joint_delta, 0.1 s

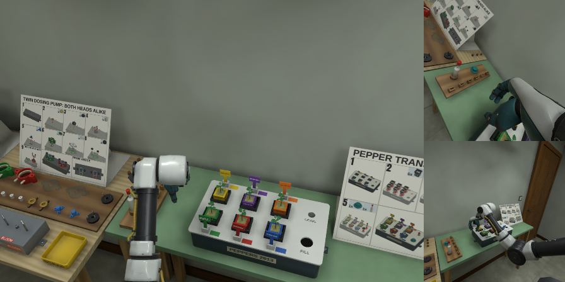R joints 41 3 86 9 -90 -8, 619 -227 184, 1 1 -100, 99 17 1, 28, tips 15 25 124, 24 68 125, 7 68 125, -10 41 66, -21 39 60. Torso joints 424. Base. Camera -140 -415 997, 78 6 -63, 4 -100 -6

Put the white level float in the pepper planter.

R544432417468535456501t500500500i500500500m500500500r500500500l500500500 B500500500
